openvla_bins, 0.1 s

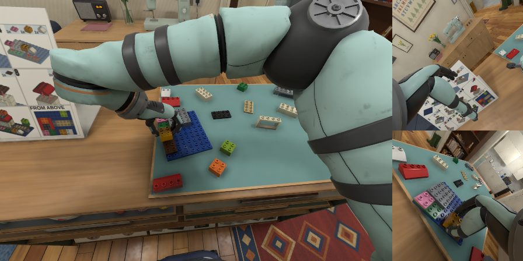R -82 2 378, -5 64 77, 94 -23 26, 27, tips 13 18 105, 18 58 106, 4 58 105. L -322 -162 133, -5 64 77, 14 77 -63, 81, tips 13 10 103, 18 -89 104, 3 -90 105. Base. Head -9 32. Camera 347, 5 -64 -77

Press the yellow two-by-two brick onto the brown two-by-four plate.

128 128 128 128 128 128 40 128 128 128 128 128 128 128 128 128 128 128 128 128 128 128 255 128 128 128 128 128 128 128 128 128 128 128 128 128 128
